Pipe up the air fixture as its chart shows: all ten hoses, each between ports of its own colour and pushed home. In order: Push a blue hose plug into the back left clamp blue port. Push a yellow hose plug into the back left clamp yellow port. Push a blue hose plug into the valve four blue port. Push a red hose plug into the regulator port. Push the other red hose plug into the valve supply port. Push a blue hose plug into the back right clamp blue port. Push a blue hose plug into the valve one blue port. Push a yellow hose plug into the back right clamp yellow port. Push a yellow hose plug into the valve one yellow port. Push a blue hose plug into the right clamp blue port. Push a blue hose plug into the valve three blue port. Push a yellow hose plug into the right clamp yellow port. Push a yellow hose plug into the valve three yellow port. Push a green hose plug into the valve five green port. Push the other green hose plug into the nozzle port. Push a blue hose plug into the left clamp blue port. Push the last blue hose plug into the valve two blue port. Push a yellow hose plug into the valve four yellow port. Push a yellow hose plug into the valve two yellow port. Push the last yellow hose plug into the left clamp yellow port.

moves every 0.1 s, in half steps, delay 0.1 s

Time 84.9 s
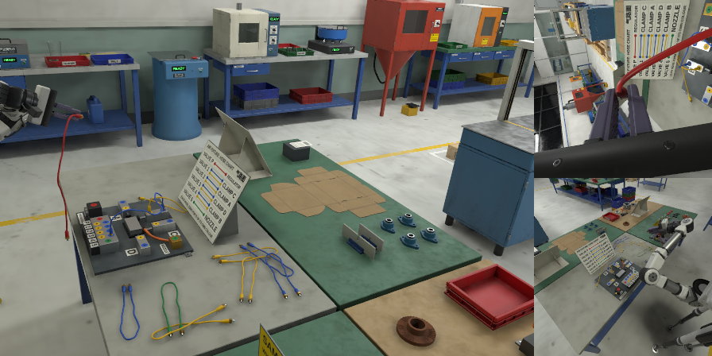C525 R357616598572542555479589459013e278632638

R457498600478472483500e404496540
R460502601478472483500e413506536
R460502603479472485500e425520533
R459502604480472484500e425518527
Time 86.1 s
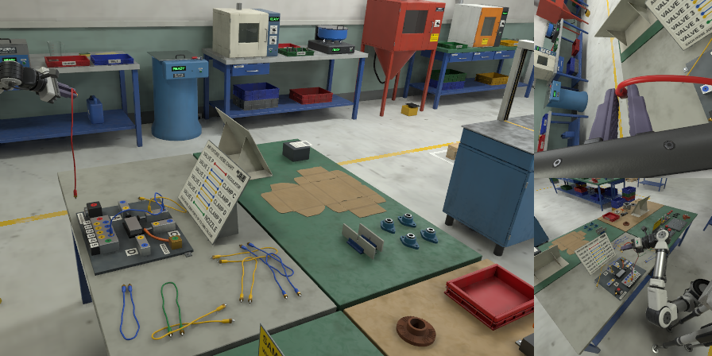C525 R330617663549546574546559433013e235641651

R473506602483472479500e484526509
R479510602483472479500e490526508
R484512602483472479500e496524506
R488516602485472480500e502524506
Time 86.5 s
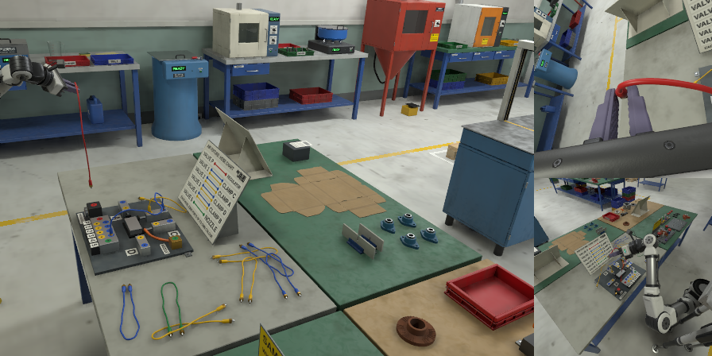C525 R326618682542548577564544437013e233647653

R490518602485470480500e508522508
R494520600484472478500e514520507
R496520601484472478500e520516507
R498526605485472480500e526516505
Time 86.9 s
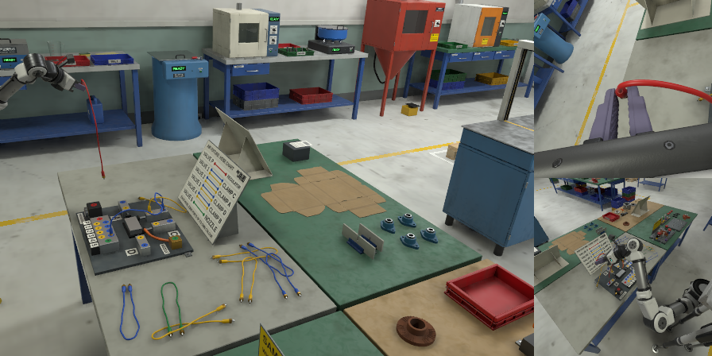C525 R324623705533552579582525449013e235651654

R500528604485470480500e532512504
R503536601486470482500e538512504
R507544595484470483500e545510503
R511558584483472485500e546514502
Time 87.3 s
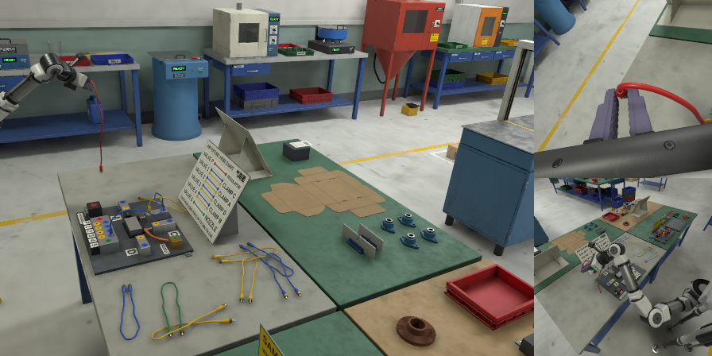C525 R324630723524557579593511464013e243653655

R515572572482474488500e548518500
R517586558482478492500e543524499
R518596544482482494500
R517602530484486498500
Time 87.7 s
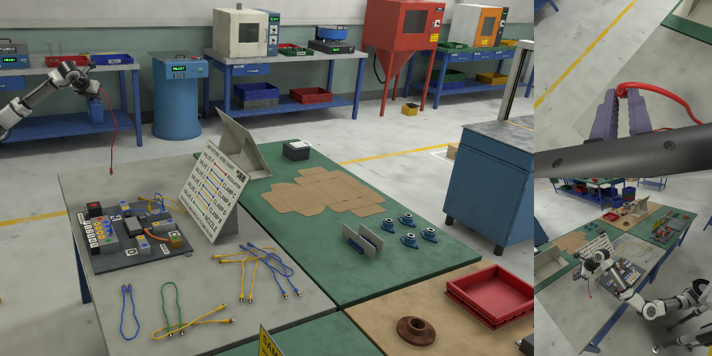C525 R327649737515566573598501480013e252657655

R513608516485490500500
R510608492487496501500e494554507
R502606469489500500500e473562509
R499594444490504502500e462566507
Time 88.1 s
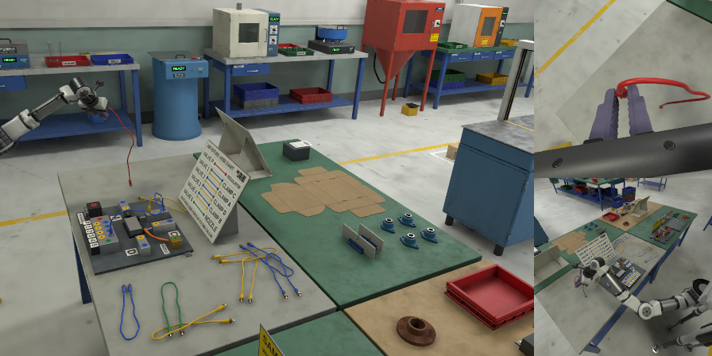C525 R329668735512572569599500483013e252668656

R502584428490504502500e467564503
R502576417492504501500e466558501
R501572413494504500500
R502570410494506502500
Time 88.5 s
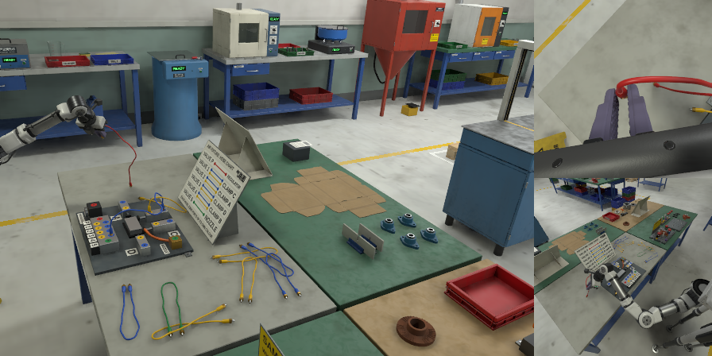C525 R329686718514575564598499480013e244681657

R506564409494506502500
R508558406494508502500e486548493
R511550402496508502500e490540491
R516542398496510502500e497534493
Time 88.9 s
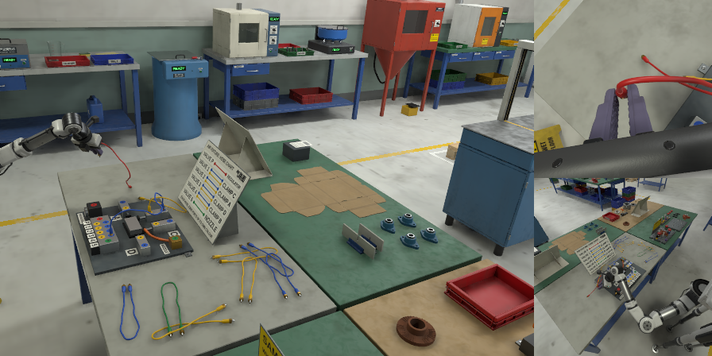C525 R331697698517577562597500475013e241692655

R518538397496510502500e501528493
R519540399496510502500e494504500
R517542400496510502500e487476505
R510552403498508501500e483470507
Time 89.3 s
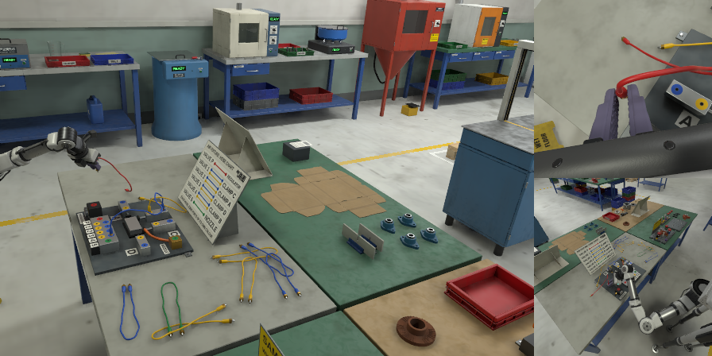C525 R334705680520578560595500469013e240693655

R504564412497506499500e488484503
R497582430e488516496
R491588452e487538490
R491576473e487540490
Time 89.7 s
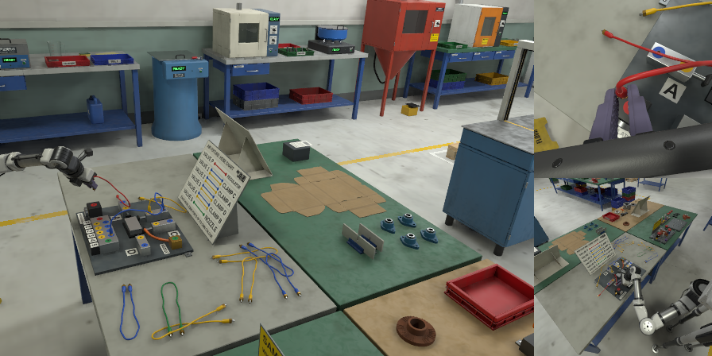C525 R334720666522578558594499466013e237695654

R494556490e490528491
R497530499
hold
hold
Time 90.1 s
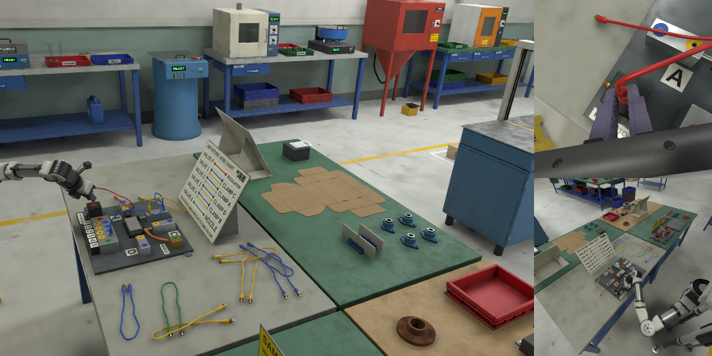C525 R333727664522578558594499466013e235699653

hold
R501504502
R501508502
R501512502
R500510500
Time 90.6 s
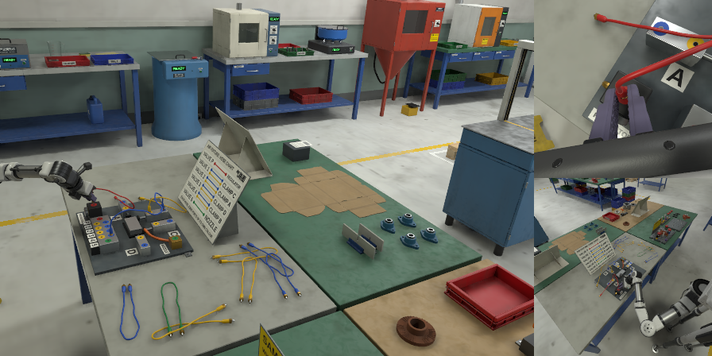C525 R334729665522579558594499466013e235699653

R500510500
R500508500
R501510502
R501512502
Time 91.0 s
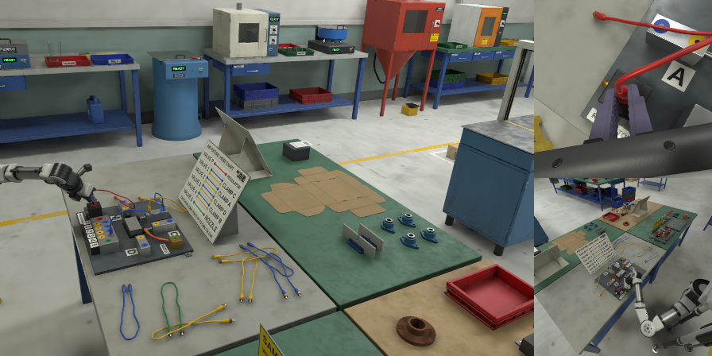C525 R334730665522578558594499466013e235700653

R501514502
R501516502
R501520502
R501522502
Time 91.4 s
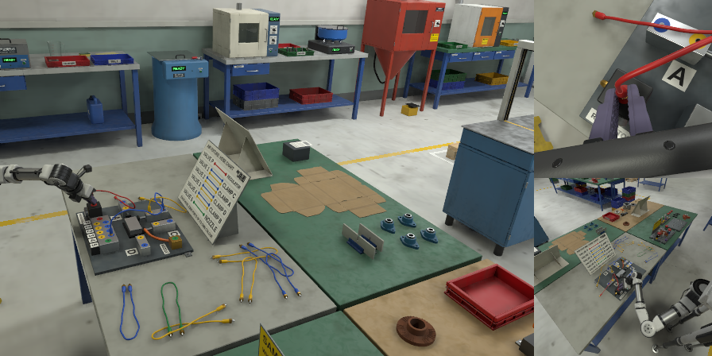C525 R334732665522578559594499466013e235701652

R503520501
R503518501
R503520501
hold
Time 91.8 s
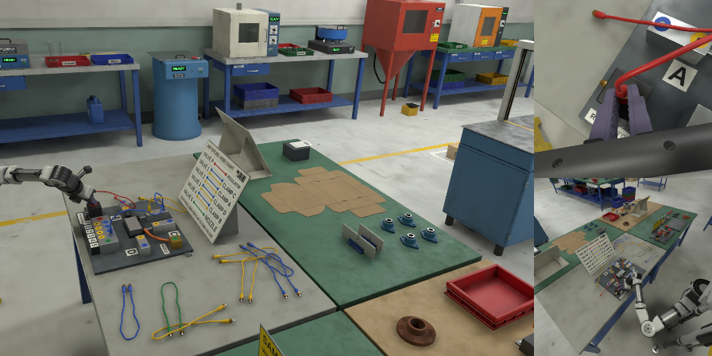C525 R334732665522577559594499466013e235701652

hold
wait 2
R502512499
R502504499
R500498500
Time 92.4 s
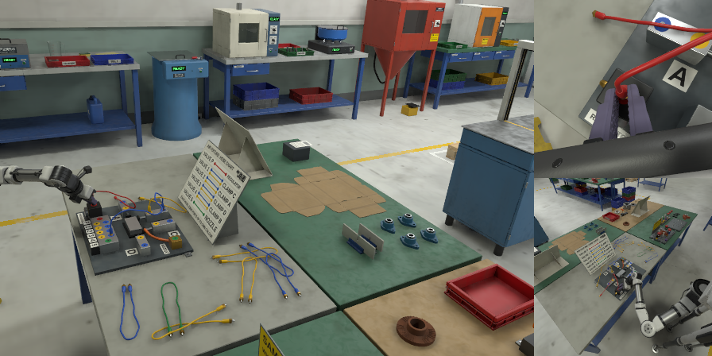C525 R334732665522578559594499466013e235701652

R500494500
hold
hold
R500496500
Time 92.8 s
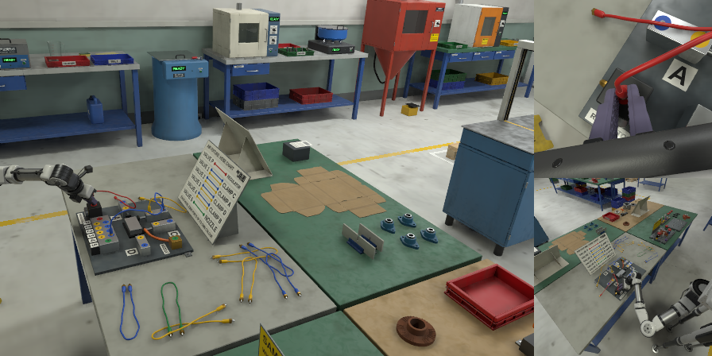C525 R334732665521579558594499466013e235701652

R500498500502500499514
hold
hold
hold
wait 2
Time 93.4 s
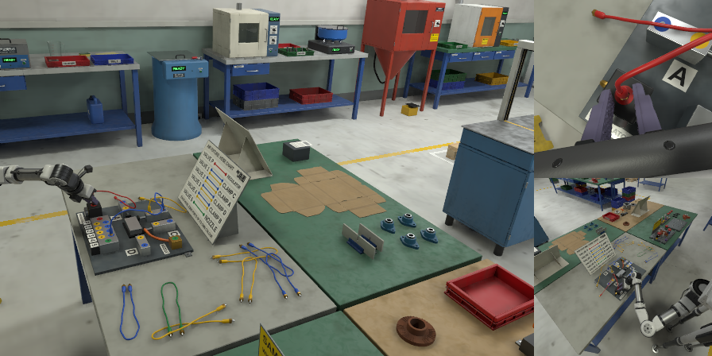C525 R334731665522578558594499466027e235701652

R499500498
R498490490e502490504
R494476481e504484505
R490458472e507480506
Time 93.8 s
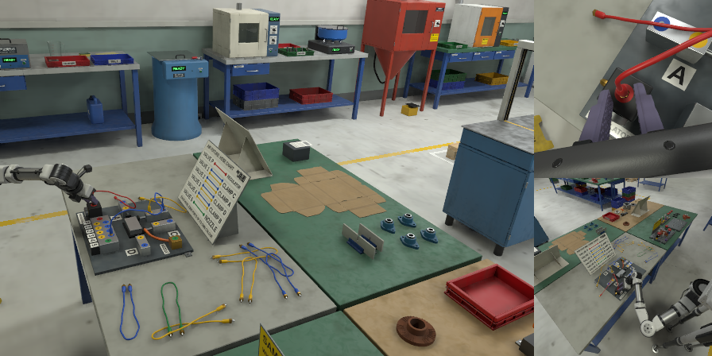C525 R333729663522578558594499466027e235700653

R489444468e506458510
R490436470e505426517
R491436478e503406518
R494450485e504412514
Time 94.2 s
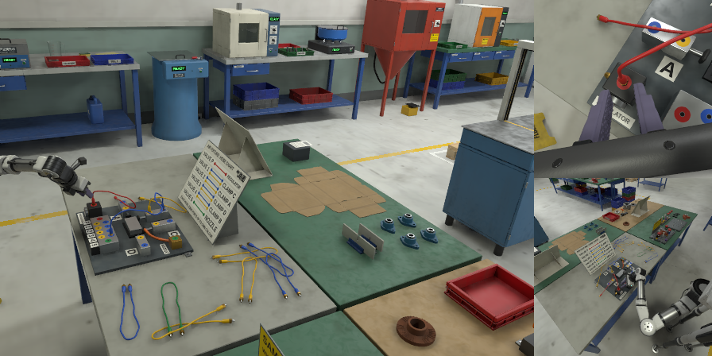C525 R331717657522578559594499466027e236687656

R498464490e501428508
R500482496e497458503
hold
R500500500
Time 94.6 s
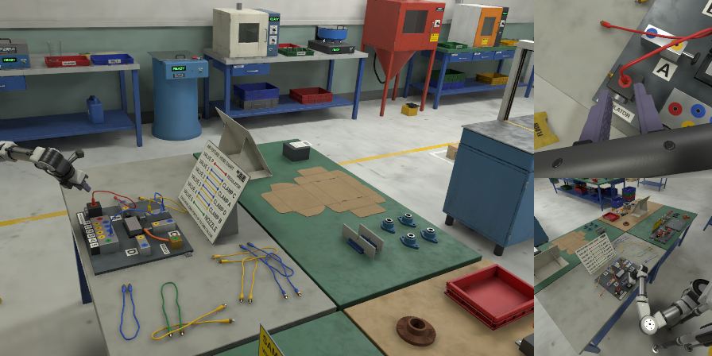C525 R331712656522578558594499466027e236677657

hold
hold
hold
R498494505500506506500
R498488512504512514500
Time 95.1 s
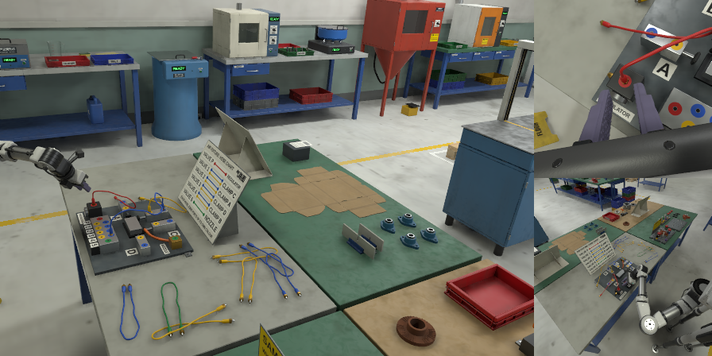C525 R331712656521578558594500466027e236677657

R499480518507520521500
R498476520506524526500
R499474524507526527500
R499476524507526527500
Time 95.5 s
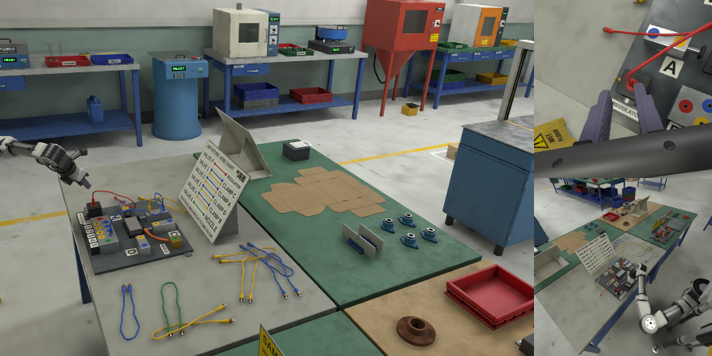C525 R330707660517579558586517451027e236670657

R499478524507526527500
R500480526505526528500
R500482526505526528500
R499486524503526529500e507462495
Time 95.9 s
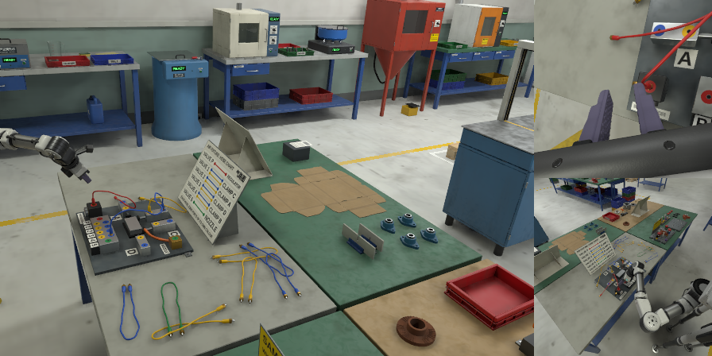C525 R330704665513580559572533439027e237663657

R500488522503526529500
R500492522503526529500
R503496523503526529500
R505498524501526530500
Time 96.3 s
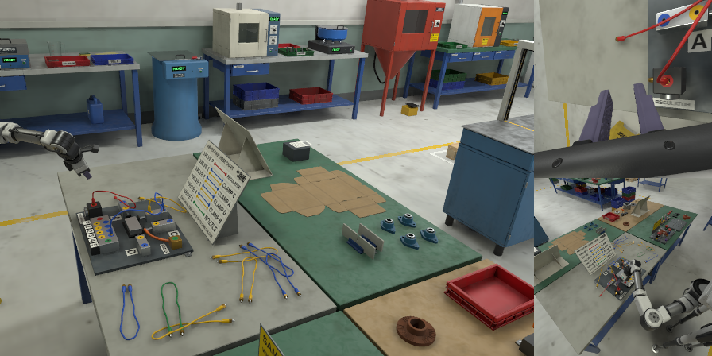C525 R330702669507581559552547429027e239657656

R507500521501526528500
R507502521499526529500
R508502520499526529500
R510502520497526529500
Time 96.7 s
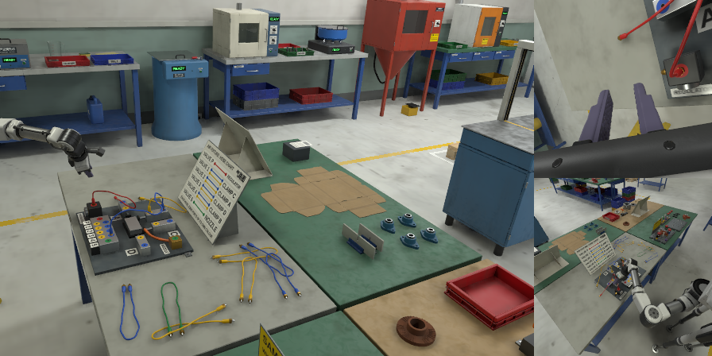C525 R332702674500582557524556420027e243654655

R510504520497526529500e526482494
R510506520497526529500e526484494
R510508520494526528500e526488496
R512508519494526528500
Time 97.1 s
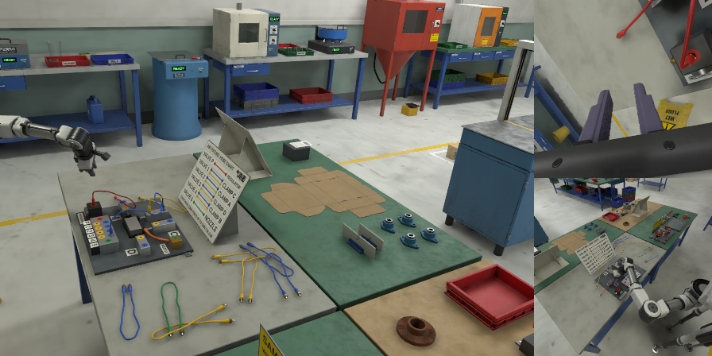C525 R334703678494583556500556417027e248651654

R511508521494526526500
R511510521492526527500
R511510521492526527500
R512512519492528527500
